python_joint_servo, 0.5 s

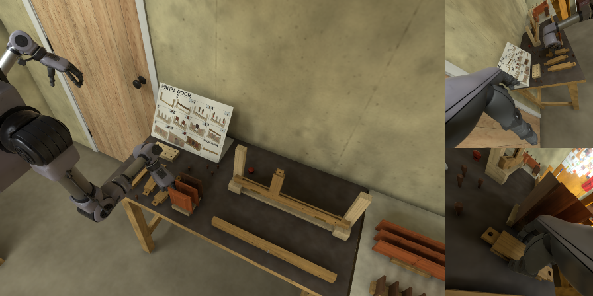R joints 0 1 91 144 95 -84, 377 -281 17, 0 0 -100, -14 -99 0, 36, tips 14 22 124, 23 72 125, 5 73 125, -12 41 57, -27 38 53. L joints 22 41 107 -107 96 143, 440 260 374, 0 1 -100, -50 87 1, 96, tips 15 12 123, 26 -105 124, 5 -106 125, -16 -106 122, -40 -102 103. Torso joints 730. Base. Camera -193 -820 1141, 60 29 -74, 45 -89 2
right.servo_j([-0.007, 0.010, 1.585, 2.515, 1.664, -1.465])
right.gripper.move(0.036)
right.move_thumb(0.014, 0.022, 0.124)
right.move_index(0.023, 0.072, 0.125)
right.move_middle(0.005, 0.073, 0.125)
right.move_ring(-0.012, 0.041, 0.057)
right.move_little(-0.027, 0.038, 0.053)
left.servo_j([0.377, 0.715, 1.870, -1.867, 1.679, 2.490])
left.gripper.move(0.096)
left.move_thumb(0.015, 0.012, 0.123)
left.move_index(0.026, -0.105, 0.124)
left.move_middle(0.005, -0.106, 0.125)
left.move_ring(-0.016, -0.106, 0.122)
left.move_little(-0.040, -0.102, 0.103)
torso.move(0.730)
base.move(0.000, 0.000, 0.000)

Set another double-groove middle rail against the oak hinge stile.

right.servo_j([-0.028, 0.004, 1.705, 2.502, 1.732, -1.486])
right.gripper.move(0.021)
right.move_thumb(0.019, 0.059, 0.110)
right.move_index(0.021, 0.050, 0.119)
right.move_middle(0.005, 0.054, 0.118)
right.move_ring(-0.012, 0.043, 0.056)
right.move_little(-0.027, 0.039, 0.051)
